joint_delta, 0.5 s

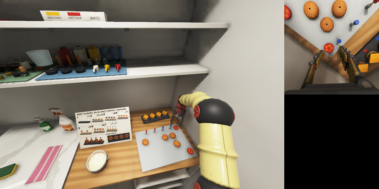R joints 15 18 28 80 1 53 21, 636 -155 76, 1 0 -100, 58 81 1, 59. Torso joints 198. Base. Camera 66 186 807, 82 -3 -57, -4 -100 0

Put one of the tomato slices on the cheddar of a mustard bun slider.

R513502511510498480493500 B500500500
